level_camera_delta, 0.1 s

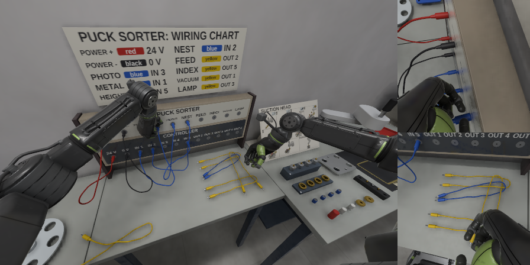R 200 437 365, -43 68 -60, -16 59 79, 14, tips 17 27 106, 17 67 108, 7 43 74, -10 40 66, -21 40 59. L -182 349 510, 33 68 66, 71 -64 29, 4, tips 16 -33 106, 18 -58 108, 7 -45 62, -10 -43 56, -22 -42 51. Base. Head -17 36. Camera 608, 0 59 81, 100 0 0

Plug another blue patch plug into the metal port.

R503538514516465505501t500499500i500500500m500500499r500500500l500500500 L496486478499501502506t500506500i498492500m500500503r500501501l500501501 B500500500
